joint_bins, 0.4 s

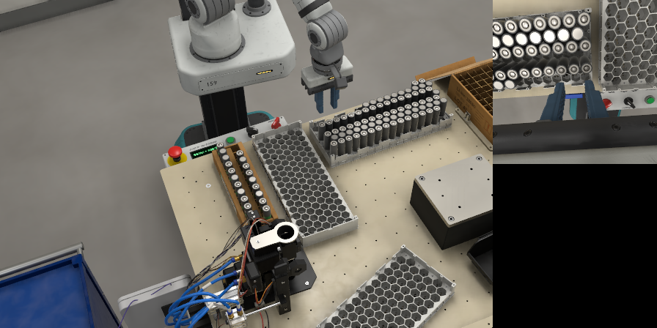R joints -27 19 114 0 47 18, 474 208 115, 0 0 -100, 14 -99 0, 26. Torso joints 430. Camera 1484 -107 1144, -65 6 -76, 21 97 -9

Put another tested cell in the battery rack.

169 123 135 128 126 87 61 128
